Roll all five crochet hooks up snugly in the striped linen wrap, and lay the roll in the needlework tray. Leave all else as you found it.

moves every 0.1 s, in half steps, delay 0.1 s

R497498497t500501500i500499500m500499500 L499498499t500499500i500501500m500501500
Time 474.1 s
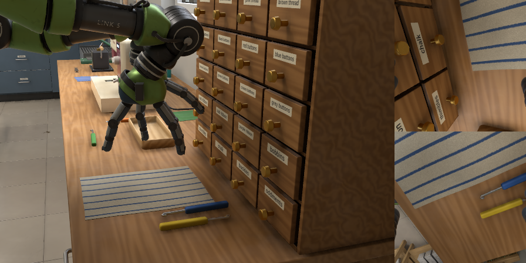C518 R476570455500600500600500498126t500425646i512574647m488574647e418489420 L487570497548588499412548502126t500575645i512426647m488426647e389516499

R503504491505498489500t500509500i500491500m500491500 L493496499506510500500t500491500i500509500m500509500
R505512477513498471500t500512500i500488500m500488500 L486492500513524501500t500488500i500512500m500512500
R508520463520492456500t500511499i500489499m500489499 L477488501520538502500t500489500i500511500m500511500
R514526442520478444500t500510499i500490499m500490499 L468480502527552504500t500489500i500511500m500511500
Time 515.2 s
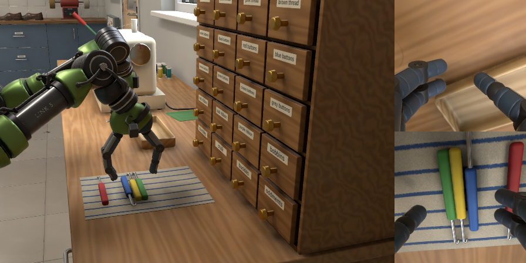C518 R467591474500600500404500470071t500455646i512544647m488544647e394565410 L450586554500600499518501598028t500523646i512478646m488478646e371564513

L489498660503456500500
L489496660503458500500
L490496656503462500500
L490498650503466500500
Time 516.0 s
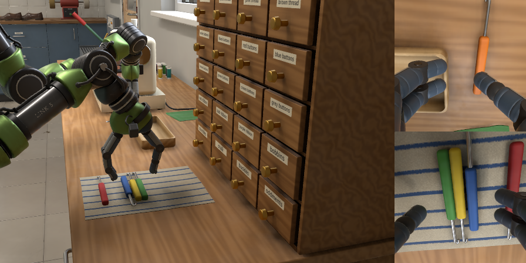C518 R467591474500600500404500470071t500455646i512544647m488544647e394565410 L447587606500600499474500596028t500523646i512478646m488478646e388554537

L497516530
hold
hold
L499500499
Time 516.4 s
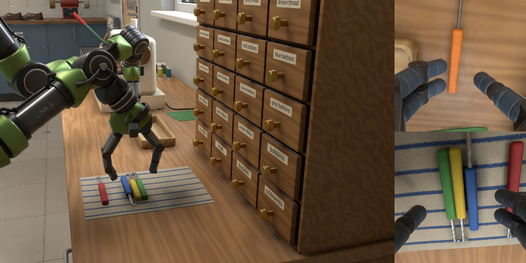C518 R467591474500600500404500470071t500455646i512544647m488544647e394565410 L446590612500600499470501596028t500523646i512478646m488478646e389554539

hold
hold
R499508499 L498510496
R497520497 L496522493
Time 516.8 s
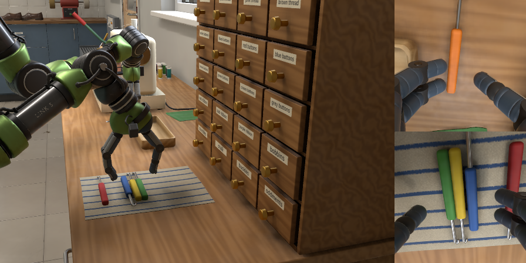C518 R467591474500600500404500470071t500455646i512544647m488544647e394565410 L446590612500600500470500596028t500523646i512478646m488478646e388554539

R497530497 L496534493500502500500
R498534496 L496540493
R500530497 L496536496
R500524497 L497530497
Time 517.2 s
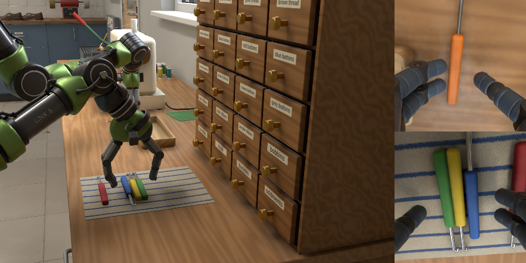C518 R466596474500600500404500470071t500455646i512544647m488544647e393565409 L446596611500600500471500596028t500523646i512478646m488478646e387554538

R499516499 L497518497
hold
hold
hold
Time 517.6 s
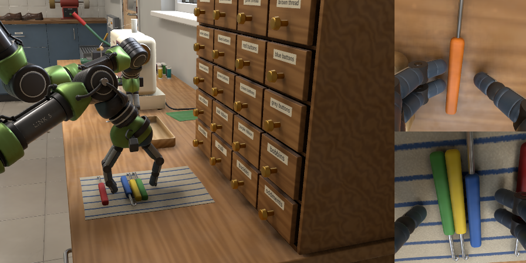C518 R466599474500600500404500470071t500455646i512544647m488544647e392565408 L445599611500600500471500596028t500523646i512478646m488478646e387555537

hold
R499500499t500508500i500492500m500492500 L499500499t500495500i500505500m500505500
R499502499t500512500i500488500m500488500 L499504499
Rt500512500i500488500m500488500 Lt500495500i500505500m500505500
Rt500512500i500488500m500488500 Lt500495500i500505500m500505500
Rt500503499i500498499m500498499 L500500497t500495500i500505500m500505500
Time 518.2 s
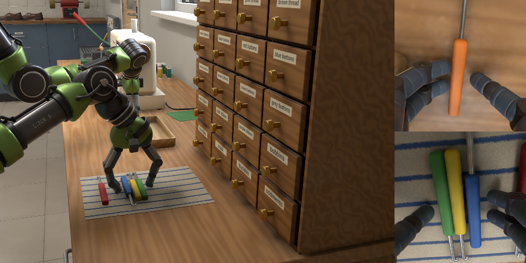C518 R466599474500600500404500470051t500465646i512534647m488534647e392565408 L445600611500600500471500596019t500519646i512482647m488482646e386555537

Rt500506499i500495499m500495499 Lt500494500i500505500m500505500
Rt500501500i500499500m500499500 Lt500494500i500505500m500505500
Rt500504500i500496500m500496500 Lt500498499i500501499m500501499
Rt500506499i500495499m500495499 Lt500495497i500503498m500503498
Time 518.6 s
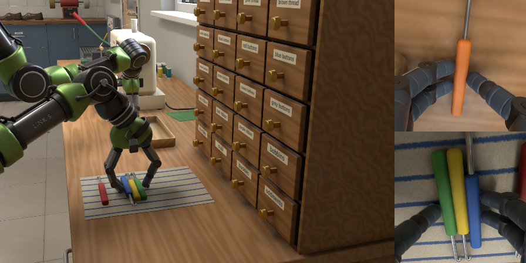C518 R466599474500600500404500470040t500471645i512529646m488529646e392565408 L445600611500600500471500596011t500515646i512486647m488486647e387555537

Ri500495499m500495499 L500500497t500493497i500505498m500505498
Rt500507498i500495499m500494499 L500486497t500493497
Ri500495499m500495499 L499470499
L499458499i500505498m500505498
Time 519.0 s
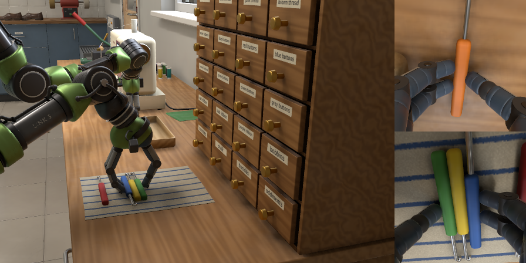C518 R466599474500600500404500470038t500472645i512527646m488528646e392565408 L446600611500600500471500596010t500514645i512486647m488486647e387555537

Rt500506499 L499456499
L499466499
hold
hold
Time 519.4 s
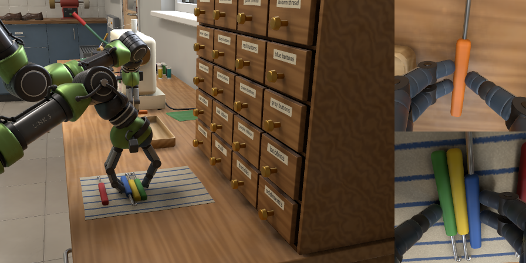C518 R466599474500600500404500470038t500472645i512527646m488528646e392565408 L445593611500600500471500596010t500513645i512486646m488486646e387555537

hold
hold
hold
R500498497t500505499i500496499m500496499 L500482486501502501500i500506498m500506498
Rt500502500i500499500m500499500 L499468469501504501500t500491497i500508497m500508497
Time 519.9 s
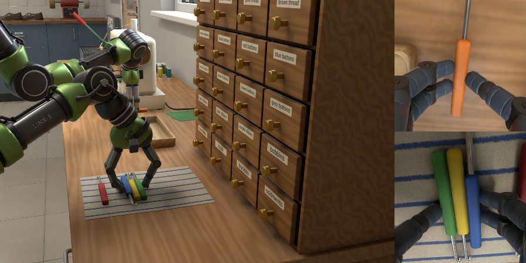C518 R466599474500600500404500470038t500472645i512527646m488528646e392565408 L445592611500600500471500596010t500513645i512486646m488486646e387554538

R500494497t500499500i500501500m500501500 L500462439503510500500i500509497m500509497
R499490499t500498500i500502500m500502500 L500466407506518500500
R499480499t500497500i500503500m500503500 L499472373508526500500t500491496
R498468496t500497500i500503500m500503500 L499476350508532500500m500508497
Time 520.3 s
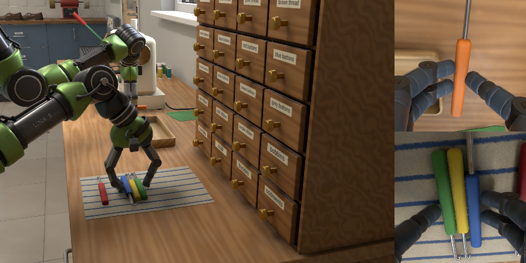C518 R466598474500600500404500470042t500470645i512530647m488530647e392565408 L446587598500600503480497598009t500513645i512487646m488487646e383558530

R500454486500502500500t500497500m500502500 L498480336511538500500
R501442473500506500500 L500484332513542498500
R500438442500510500500 L497490329513546498500
R502436411500516500500 L495496328514548497500
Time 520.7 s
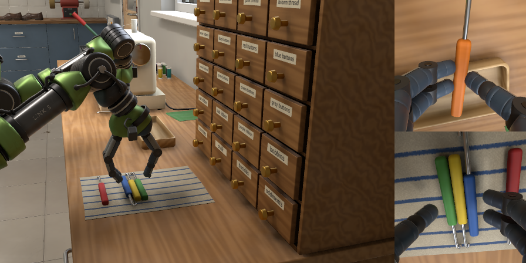C518 R467589470500600501404500473047t500468645i512532647m488532647e393565408 L446584570502599510503490599009t500513645i512487646m488487646e371564515

R501440380500520500500 L495502328515552495500
R502444364499522501500 L494508326515554495500
R502450367499522501500 L493512328514556494500
R501456380497522500500 L493516330514558494500
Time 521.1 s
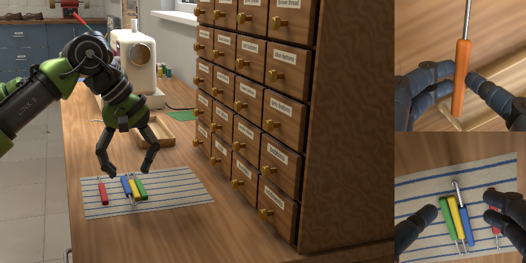C518 R467581452500600501401500483047t500467645i512532647m488532647e389566404 L446584546508598518528481594009t500513645i512487646m488487646e359565509

R500464404497520500500 L493516330514562491500
R499474428497518500500 L493516330514564491500
R500484456 L494512329512564490500
R499492477 L497510329511564491500
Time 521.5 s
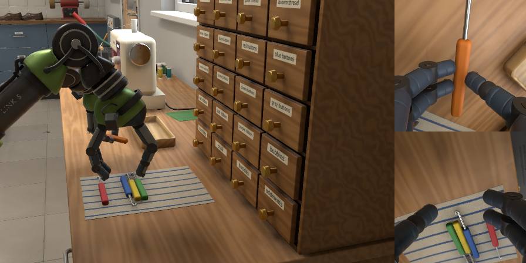C518 R468575437500600501400500494047t500467645i512532647m488532647e386566402 L445587518519596522557471577009t500513645i512487646m488487646e346565509

L497508329510564490500
R500498497500502500500 L498508330508562491500
L497508335507558490500
L500514343505554491500
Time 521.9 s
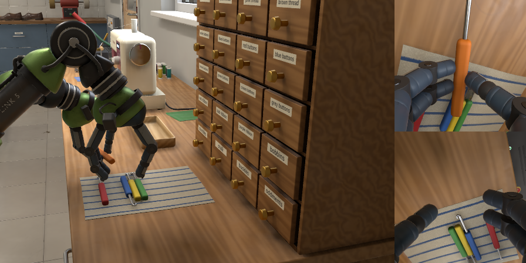C518 R468574435500600500400500496047t500467645i512532647m488532647e386566402 L445588486533593519580462547009t500513645i512487646m488487646e344565515

R497500500 L499528367503544494500
L499542397500532497500
L498548435499520499500
L499546466
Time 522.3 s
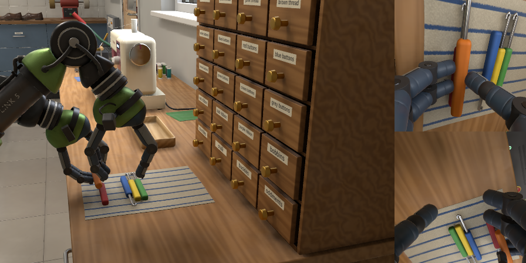C518 R468575435500600500400500496047t500467645i512532647m488532647e386566402 L446594468539591514587459529009t500513645i512487646m488487646e348565514

L498532487
hold
hold
hold
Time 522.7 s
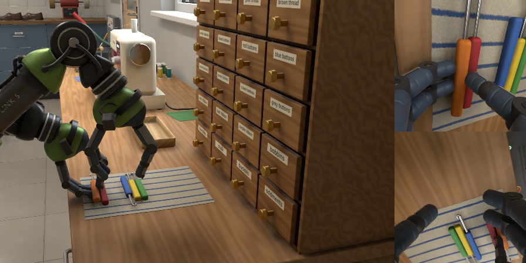C518 R468575435500600500400500496047t500467645i512532647m488532647e386566402 L446598466539591512587459527009t500513645i512487646m488487646e348565514

hold
L500496500t500494498i500507498m500506498
L500492500t500498499i500502499m500502499
L499486499t500501500i500499500m500499500
L496480499t500502500i500498500m500498500
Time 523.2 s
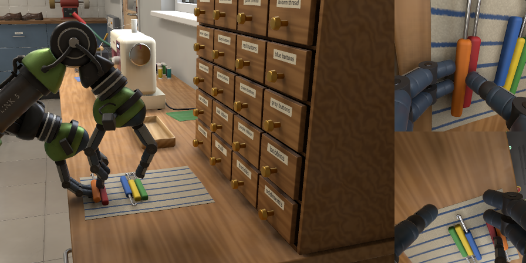C518 R468575435500600500400500496047t500467645i512532647m488532647e386566402 L446597466539591512587459527011t500514645i512487647m488486646e348565514

L493470499t500503500i500497500m500497500
L493460499499500504500t500504500i500496500m500496500
L504448504494500524500t500512500i500488500m500488500
L516444509486500547500t500514500i500485500m500486500
